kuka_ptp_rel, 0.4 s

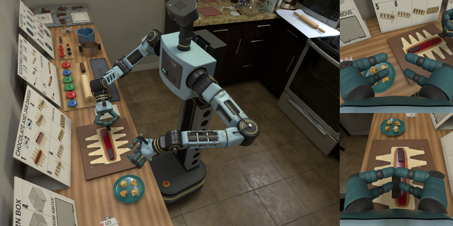R joints 41 19 -45 96 70 -67 58, 496 68 103, 12 77 -63, 99 -17 -1, 0, tips 19 -8 105, 19 5 103, -19 12 108, -19 -13 108. L joints -45 77 39 124 91 -35 73, 491 300 157, 67 -47 -57, -57 -82 0, 28, tips 19 22 109, 19 -23 109, -19 -23 109, -19 23 109. Torso joints 712. Base. Camera 759 940 1076, -42 -59 -69, -86 51 8

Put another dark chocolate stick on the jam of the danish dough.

R: PTP_REL {A1 -0.72, A2 -5.55, A3 -1.67, A4 -11.26, A5 0.34, A6 5.03, A7 -7.80}
L: PTP_REL {A1 -0.02, A2 -0.01, A3 0.06, A4 0.17, A5 -0.25, A6 -0.03, A7 0.27}
L: GRIP(28.6)
